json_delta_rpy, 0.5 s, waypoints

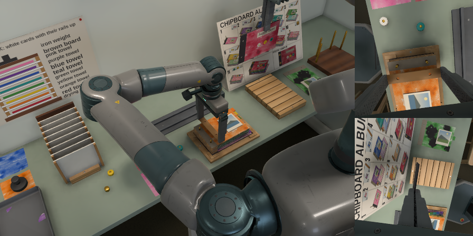R 724 -235 299, 0 1 -100, -98 -19 0, 2. L 522 70 84, 0 0 -100, 98 20 0, 119. Camera -183 380 966, 66 -18 -73, -33 -94 -7

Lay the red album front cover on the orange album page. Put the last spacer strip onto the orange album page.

{"right": {"position": {"x": 0.2, "y": 0.3, "z": 0.1}, "grip": 0.00}, "left": {"position": {"x": -1.2, "y": 0.3, "z": -2.8}, "rotation": {"roll": 0.0, "pitch": 0.1, "yaw": 0.0}, "grip": 0.89}}
